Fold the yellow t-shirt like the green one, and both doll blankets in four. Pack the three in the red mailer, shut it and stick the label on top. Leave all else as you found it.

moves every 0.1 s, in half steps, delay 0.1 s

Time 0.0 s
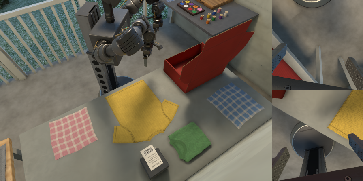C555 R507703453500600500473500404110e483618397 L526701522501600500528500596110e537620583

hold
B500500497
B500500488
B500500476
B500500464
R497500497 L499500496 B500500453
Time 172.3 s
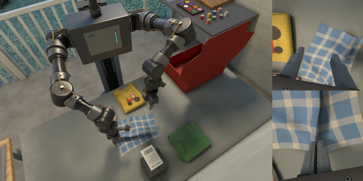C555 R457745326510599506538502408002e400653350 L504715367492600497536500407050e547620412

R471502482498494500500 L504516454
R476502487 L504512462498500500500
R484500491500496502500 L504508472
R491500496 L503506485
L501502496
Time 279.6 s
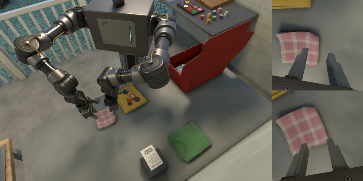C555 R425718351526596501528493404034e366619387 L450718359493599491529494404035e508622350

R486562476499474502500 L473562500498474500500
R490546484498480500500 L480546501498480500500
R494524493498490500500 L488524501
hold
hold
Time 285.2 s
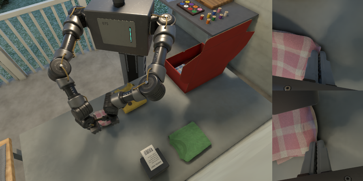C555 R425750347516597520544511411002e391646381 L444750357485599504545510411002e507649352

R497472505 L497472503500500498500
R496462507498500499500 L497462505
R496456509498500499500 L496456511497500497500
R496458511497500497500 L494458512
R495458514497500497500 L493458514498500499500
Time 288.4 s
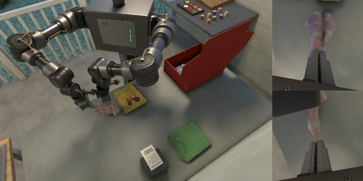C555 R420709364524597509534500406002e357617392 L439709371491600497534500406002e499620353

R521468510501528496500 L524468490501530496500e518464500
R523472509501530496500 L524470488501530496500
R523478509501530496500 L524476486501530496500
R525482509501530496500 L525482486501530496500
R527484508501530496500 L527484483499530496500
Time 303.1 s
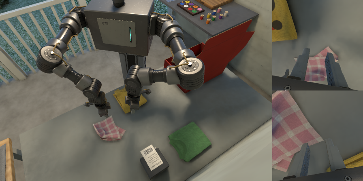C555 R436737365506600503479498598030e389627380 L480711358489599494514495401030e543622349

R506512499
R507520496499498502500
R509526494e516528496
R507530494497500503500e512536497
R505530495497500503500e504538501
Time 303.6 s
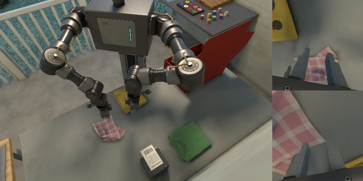C555 R438742364504600503478498598030e392630380 L480711358489599493514495401030e543622349

R503530497
R501530496
R501526498
R500518498
R500510500
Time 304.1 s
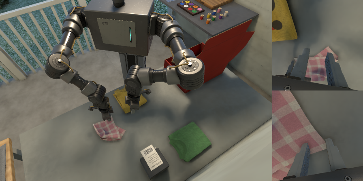C555 R438748363503600502478499598030e393638380 L480711358489599494514495401030e543622349

hold
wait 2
R500500500
R500502500
R500504500
R500506502
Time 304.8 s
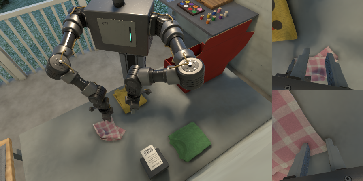C555 R438750363503600501478499598030e394639380 L480711358489599494514495401030e543622349

R500506502
R500506502
hold
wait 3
R500506500502500500494
L500500500
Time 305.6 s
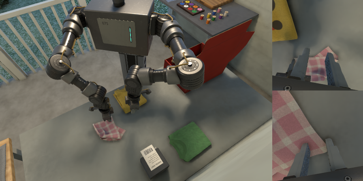C555 R438750363503600501478500598030e394639380 L480711358489599493514495401030e543622349

hold
hold
R500504502502500500497
R500504502502500500497
R500506500
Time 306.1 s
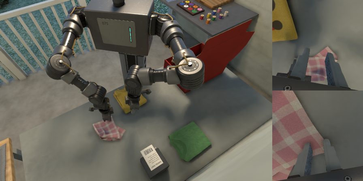C555 R438750362503600501479500598021e394639380 L480711358489599493514495401030e543622349

hold
R500504502502500500495
hold
R500506500
hold
R500506502500500502496
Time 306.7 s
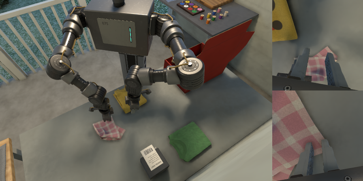C555 R438750362504600501479500598016e394639380 L480711358489599494514495401030e543622349

R500504500
R500506500502500500500
hold
R500506502502500500497
R500504500
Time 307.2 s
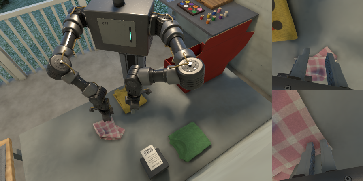C555 R438750362503600501479500598012e394639380 L480711358488599493514495401030e543622349

hold
R500506500
R500506500500500500497
hold
R500506502500500500507
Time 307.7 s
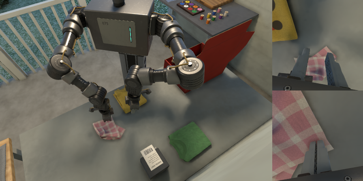C555 R438750361503600501479500598000e395639380 L480711358489599493514495401030e543622349

hold
R500504502502500500500
hold
R500506500502500500495
hold
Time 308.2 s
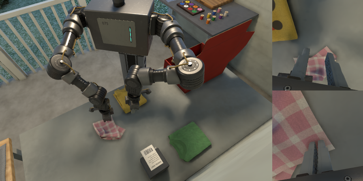C555 R439750361503600501479499598004e395639380 L480711358489599493514495401030e543622349

R500506500
hold
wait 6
R500496500
R500490500500500500514
R500486500500496500508
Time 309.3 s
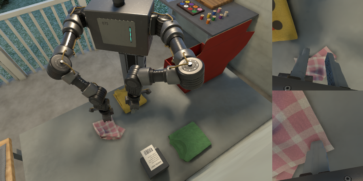C555 R439750361503600502479499598000e395639380 L480711358489599493514495401030e543622349

R502484501500492500517
R504486499500486500500e498492500
R506488499500480500517e494506501
R506492499500478500500e500504500
R505494497500480500512
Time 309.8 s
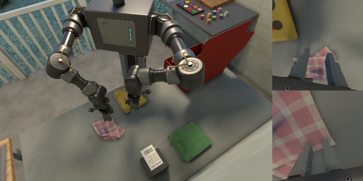C555 R439747361503600502470499595027e394638380 L480711358488599493514495401030e543622349

R507496494500480500500
R509498496500480500506
R507510496500486500500
R503520497
R500524500
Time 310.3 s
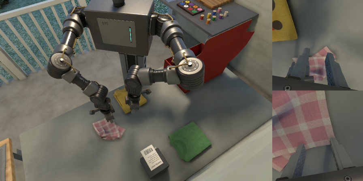C555 R441746360503600502455499589045e397637380 L480711358488599493514495401030e543622349

R500516500
R500508500
hold
hold
R500502500
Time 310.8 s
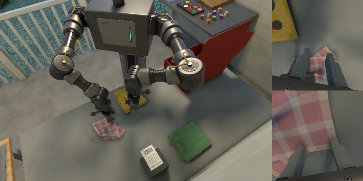C555 R441750360503600502454499589045e398640380 L480711358489599493514495401030e543622349

R500504500
R500504500
R500504502
R500506502
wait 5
R500506500500498500493
R502506500
R503504497502500500490
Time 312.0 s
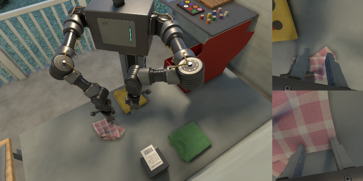C555 R441750360503600501454500589045e397640380 L480711358489599493514495401030e543622349

hold
R502506500502500500493
R501506498
R501506498502500500496
R501506498
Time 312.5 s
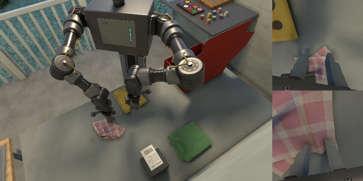C555 R442750359503600501454500589028e398640380 L480711358489599493514495401030e543622349

R501506498502500500495
R503506497
R501506498500500500495
R501506498
R501506498502500500495
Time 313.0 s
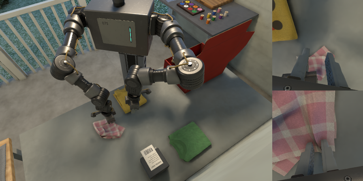C555 R442750358503600501454500589014e399640380 L480711358489599493514495401030e543622349

hold
R501506498502500500497
R503506497
R503506495
hold
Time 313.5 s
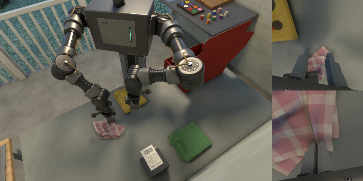C555 R443750357503600502454500589003e400640380 L480711358489599493514495401030e543622349

R501506498500500500500
R501506498
hold
hold
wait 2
R498490499e490498500
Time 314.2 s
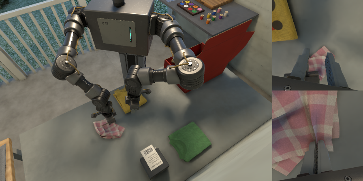C555 R443750357503600502454500589003e400641380 L480711358489599493514495401030e543622349

R495474497500502500500e480494501
R490458494500512500500e471484501
R486450495502522500500
R482448494502530500500
R480452494502536501500
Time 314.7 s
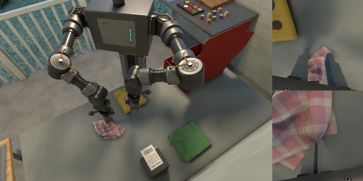C555 R441742356503600502463500593002e396638380 L480711358489599494514495401030e543622349

R478458495502538501500
R478464495502538501500 L500500500500500500503
R478466493502540500500
R478470493502540500500
R477472491500540500500
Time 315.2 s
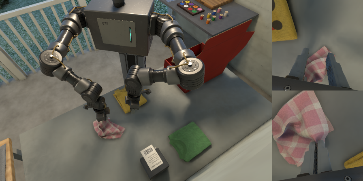C555 R436732354504600502495498600002e389632380 L480711358488599494514495401033e543622349

R477474491500538502500 L500500500500500500504
R477474491500538502500
R475476491502538501500
R477480491502538500500
R475484489502538501500 L500500500500498500504
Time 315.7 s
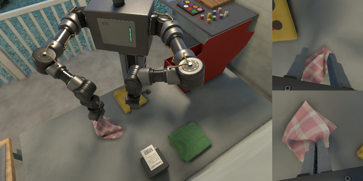C555 R430725352503600502528497596002e383630381 L480711358488599494514495401037e543622349

R475484489502538501500 L498500500
R475486489502538501500 L496502501500498500500
R475488489502538500500 L494502501500496500500
R473490490500538500500 L490502502502494500504
R471490490500540500500 L484504502502494500500
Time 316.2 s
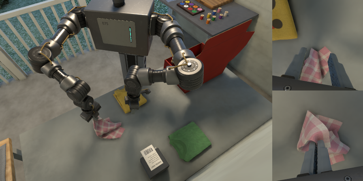C555 R424722349504600502558496581002e378629382 L479711358489599493517495401045e542622349

R471490488502538500500 L482506502502494500500
R473490488502538500500 L480506503
R474492487502536501500e492484502 L480506503501496498500
R484496493502524501500e500482500 L486504501
R493498497500510500500e498488500 L494500501500498500505
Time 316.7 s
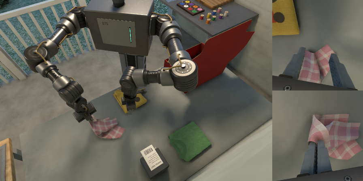C555 R417720346504600503581495559002e373628384 L474713358490599495521497402045e537623348

Re496494501 L500500500
hold
L500500500500500500497
R500500500
hold
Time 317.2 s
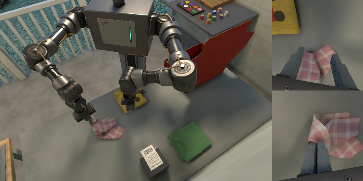C555 R417720346505600502582495557002e373626384 L474713358490599494521497402048e536624348

hold
hold
R491498496502516500500 L492502502500498500500
R480496492502530500500 L482504502502496500503
R473498490502538500500 L476506502501494498500
R475500489502538500500 L475508500501494498500
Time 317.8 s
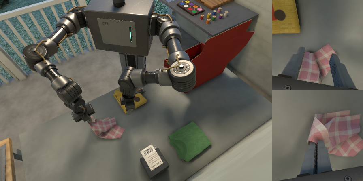C555 R415719345505600503587494549002e372627384 L472713359490599495522497403050e535624348

R477502489502540501500 L478510501
R477502491502540501500e492498502 L478510501500494500500
R479502490502538501500e492494500 L478510503502494500500
R479504490502538501500e496500501 L476510502501494498500
R479506490502538501500e496510501 L474512502501494498500
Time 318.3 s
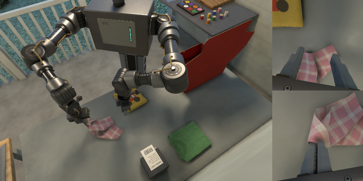C555 R409720343505600503598494517002e370628385 L467715359491600495527498404050e528626348

R480508492502538500500e490510502 L474512502500494500500
R480508492502540500500 L474514502500494500500
R482508494502538501500 L476516502502494500500
R482508494502538501500 L474516502501494498500
R482508494502538501500 L473516500501494498500
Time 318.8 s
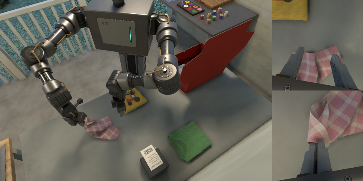C555 R404722341506600503599495484002e368630386 L460719359493600496532499405050e520629348

R482508494502540500500e492506502 L473514500500494498500
R484508493502540500500e496500501 L473514500500494500500
R484510493504538499500e500500500 L476516502500494500500
R486510495504538501500e502510500 L475518500502494500500
R486512495504538501500e500516502 L473518500501494498500
